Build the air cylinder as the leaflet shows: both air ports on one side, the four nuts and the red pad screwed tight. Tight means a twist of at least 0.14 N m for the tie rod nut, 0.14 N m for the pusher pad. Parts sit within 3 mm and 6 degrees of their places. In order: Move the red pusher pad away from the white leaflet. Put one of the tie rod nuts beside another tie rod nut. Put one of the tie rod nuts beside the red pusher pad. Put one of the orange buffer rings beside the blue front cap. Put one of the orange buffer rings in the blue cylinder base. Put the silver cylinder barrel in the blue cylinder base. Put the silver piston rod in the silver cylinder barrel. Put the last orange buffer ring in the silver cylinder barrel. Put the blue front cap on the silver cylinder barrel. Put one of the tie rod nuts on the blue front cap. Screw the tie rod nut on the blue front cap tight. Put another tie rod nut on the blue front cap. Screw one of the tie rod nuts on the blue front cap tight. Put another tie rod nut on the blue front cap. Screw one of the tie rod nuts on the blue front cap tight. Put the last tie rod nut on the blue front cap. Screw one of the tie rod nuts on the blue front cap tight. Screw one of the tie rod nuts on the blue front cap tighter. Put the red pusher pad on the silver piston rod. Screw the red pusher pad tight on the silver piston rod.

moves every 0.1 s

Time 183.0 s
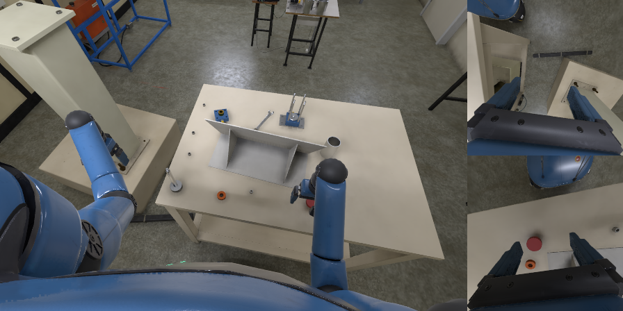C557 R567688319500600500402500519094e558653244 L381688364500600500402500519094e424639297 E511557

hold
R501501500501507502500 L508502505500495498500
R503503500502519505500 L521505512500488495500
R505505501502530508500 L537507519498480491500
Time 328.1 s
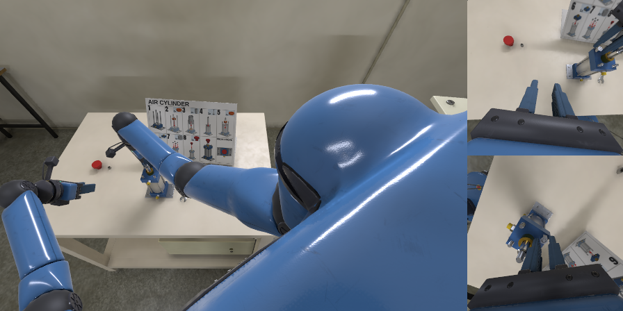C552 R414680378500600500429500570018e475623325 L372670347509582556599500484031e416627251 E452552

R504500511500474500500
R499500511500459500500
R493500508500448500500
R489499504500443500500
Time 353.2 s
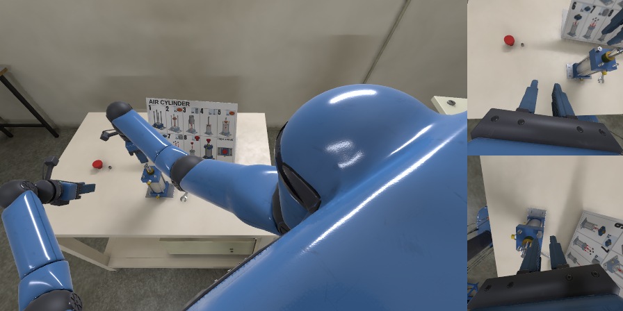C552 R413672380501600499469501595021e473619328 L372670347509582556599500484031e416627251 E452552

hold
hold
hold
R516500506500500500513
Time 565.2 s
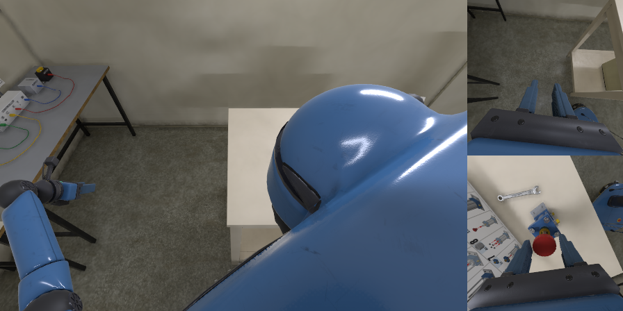C552 R634666381500600500468500405055e578625327 L372670347509582556599500484031e416627251 E452552

R500499500500442500500
R500500500500442500500
R500500500500456500500
R500500500500479500500
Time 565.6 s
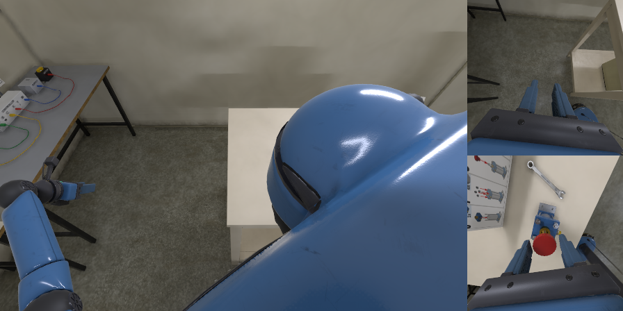C552 R634665381500600500547500412055e578625327 L372670347509582556599500484031e416627251 E452552

hold
hold
R500499499500501500460
R500499499500501500460
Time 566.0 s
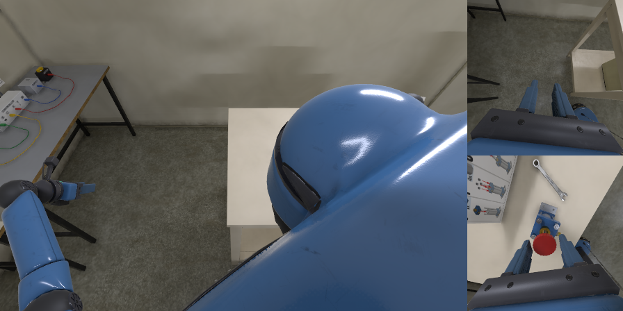C552 R634665381500600500551500414055e578625327 L372670347509582556599500484031e416627251 E452552

R500500500500500500460
hold
R500500500501500500460
R500500500501500500490
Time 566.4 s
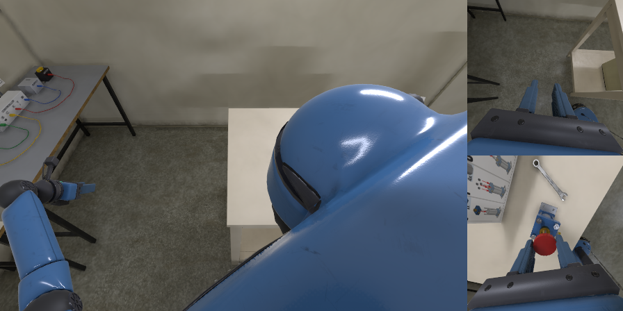C552 R634665381500600500551500414043e578625327 L372670347509582556599500484031e416627251 E452552

R500500500500504500490
R501502500500525500490
R501504499500547500500
R500505499500556500500
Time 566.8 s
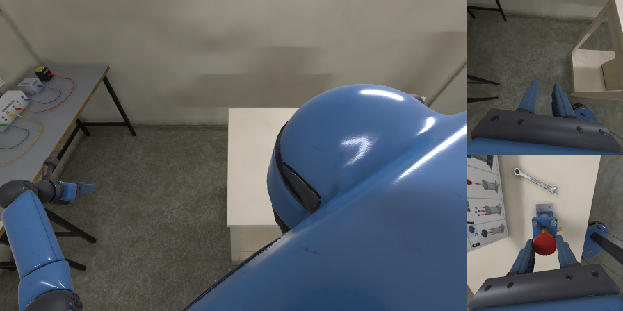C552 R634666381500600500505500400043e578624327 L372670347509582556599500484031e416627252 E452552

R501505499500559500500
R501505499500559500500
R501505499500559500500
R501505498500559499500
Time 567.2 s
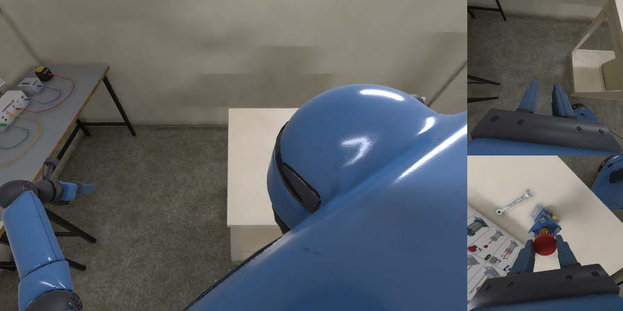C552 R634666381500600501425500434043e578624327 L372670347509582556599500484031e416627252 E452552

R501505498499559499500
R501505498499558500500
R500505498499558500500
R500505498499559500500
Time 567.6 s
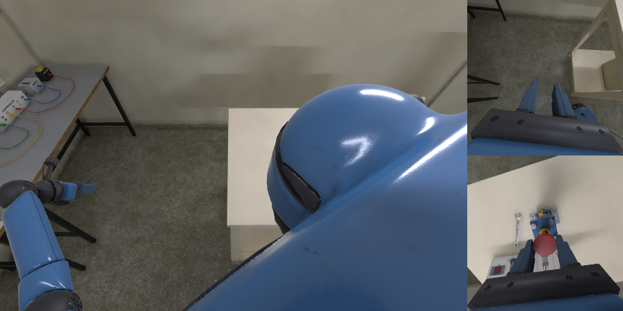C552 R634666381500600501401500517043e578625327 L372670347509582556599500484031e416628252 E452552

R500505498499559500500
R500505498499559500500
R500505498499559500500
R500505498499559500500
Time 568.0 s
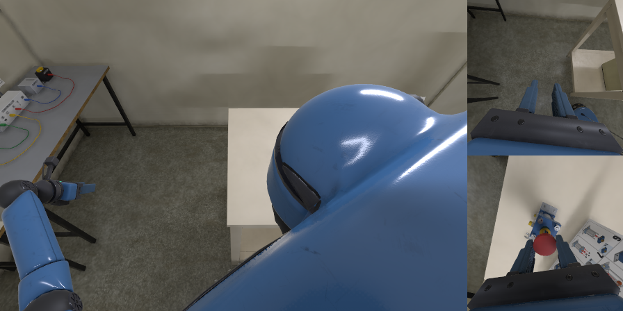C552 R634666381500600501452499588043e578625327 L372670347509582556599500484031e416628252 E452552

R500505498499558500500
R500505498498558500500
R499505498498559501500
R499505498499559501500
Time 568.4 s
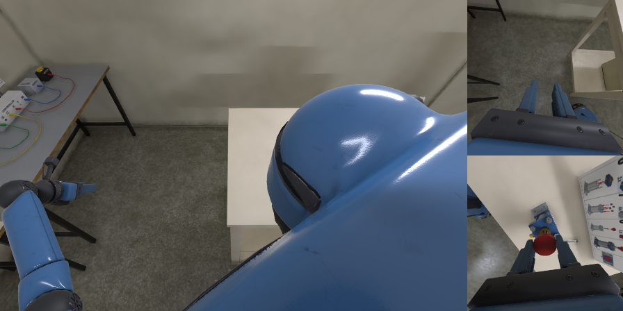C552 R635666381500600501539499592043e578625327 L372670347509582556599500484031e416628252 E452552

R499505498499559501500
R500505498499558501500
R500505499499558501500
R499505499499559501500
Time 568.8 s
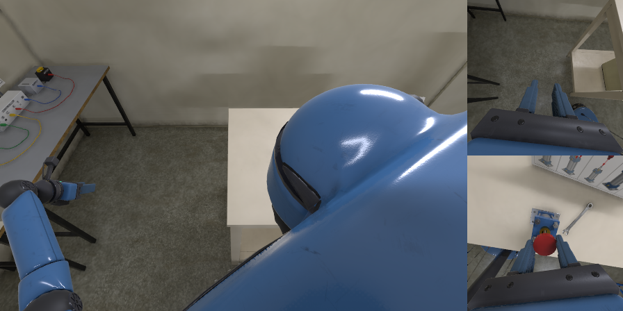C552 R635666381500600501596499528043e578625327 L372670347509582556599500484031e416627252 E452552

R499505499499559501500
R500503499499559501500
R500501499500554501500
R500500499500534501500
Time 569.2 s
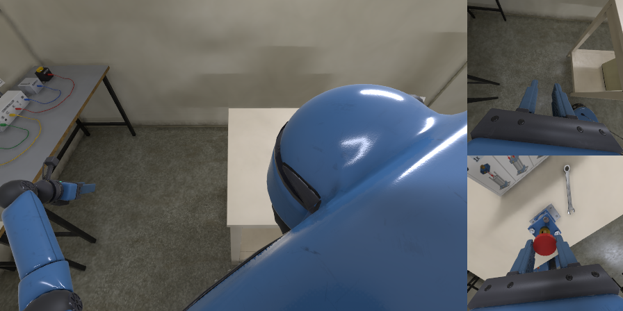C552 R634666381500600501586500449043e578625327 L372670347509582556599500484031e416627251 E452552

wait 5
R500501499
hold
hold
R500501499499500500515
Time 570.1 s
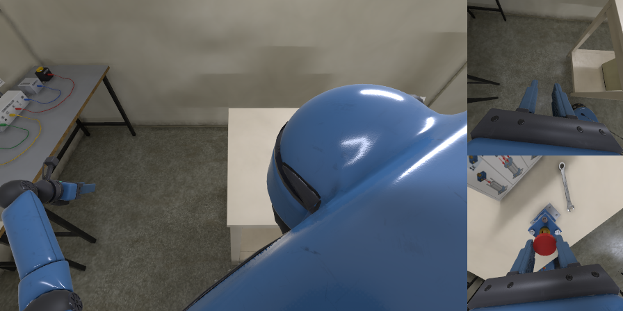C552 R634666381500600501584500445043e578625327 L372670347509582556599500484031e416627251 E452552

R500501499499500500512
hold
hold
R500499500500487500500
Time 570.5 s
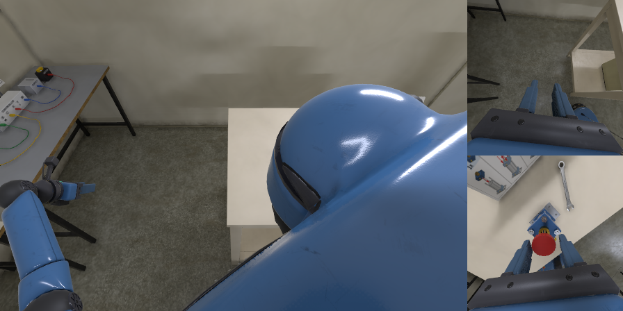C552 R634666380500600500585500448055e578625327 L372670347509582556599500484031e416627251 E452552

R500499500500463500500
R500499500500447500500
R500499500500443500500
R500500500500442500500
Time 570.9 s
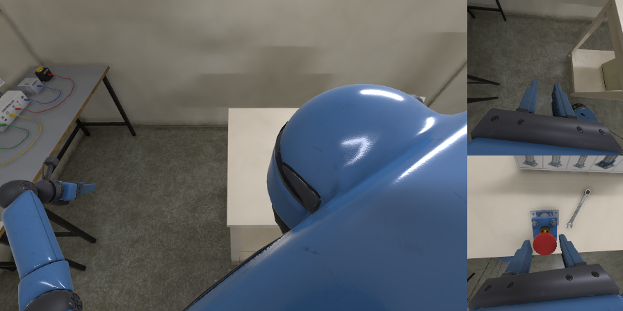C552 R634666380500600500597500524055e578625327 L372670347509582556599500484031e416627251 E452552

R500500500500442501500
R500500500500442501500
R500500499500442500500
R500500499500442500500
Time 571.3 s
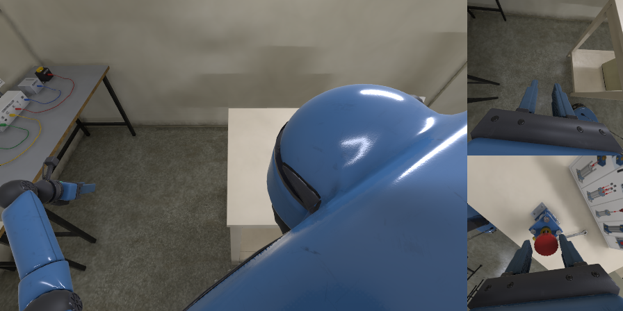C552 R634666380500600500542500591055e578625327 L372670347509582556599500484031e416627251 E452552

R500499500500442500500
R500499500500442500500
R500500500500442500500
R500500500500442500500
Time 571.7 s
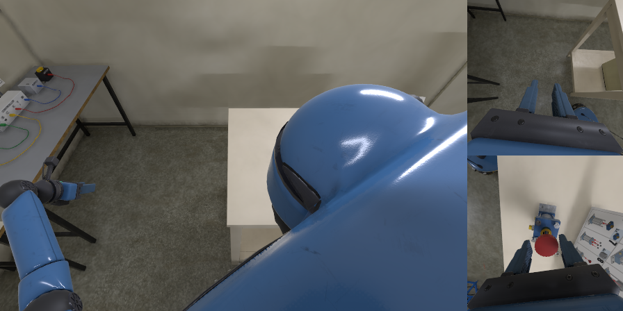C552 R634666381500600500455500589055e578625327 L372670347509582556599500484031e416627251 E452552

R500500500500442500500
R500500500500442500500
R500500499500442500500
R500499499500442500500
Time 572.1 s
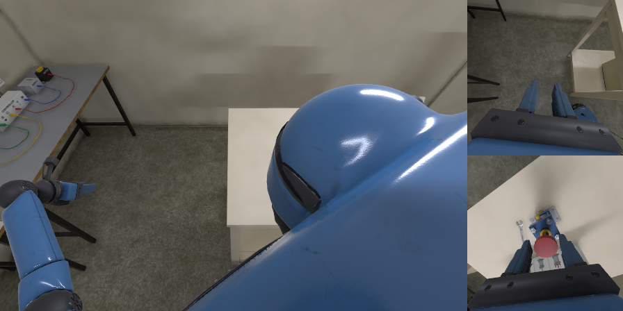C552 R634666380500600500402500521055e578625327 L372670347509582556599500484031e416627251 E452552

R500499500500442500500
R500500500500442500500
R500500500500442500500
R500500500500442500500
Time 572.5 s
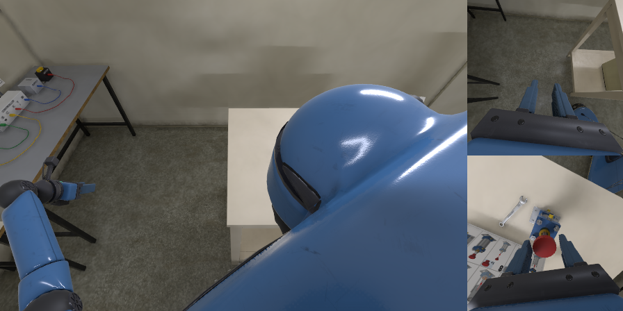C552 R634666381500600500423500437055e578625327 L372670347509582556599500484031e416627251 E452552

R500499500500442500500
R500499499500442499500
R500500499500442499500
R500500500500442500500
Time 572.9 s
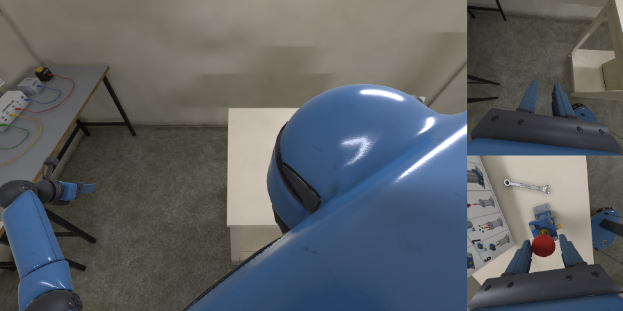C552 R634666380500600500501500400055e577625327 L372670347509582556599500484031e416627251 E452552

R500500500500442500500
R500500500500456500500
R500500500500480500500
R500499500500495500500
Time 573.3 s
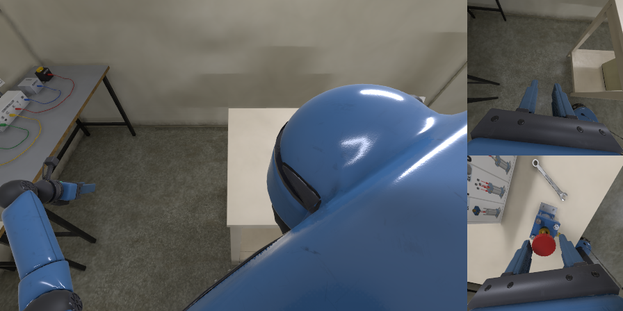C552 R634666380500600500551500414055e578625327 L372670347509582556599500484031e416627251 E452552

hold
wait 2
R500500499500500500460
R500500499500500500460
R500500500500500500460
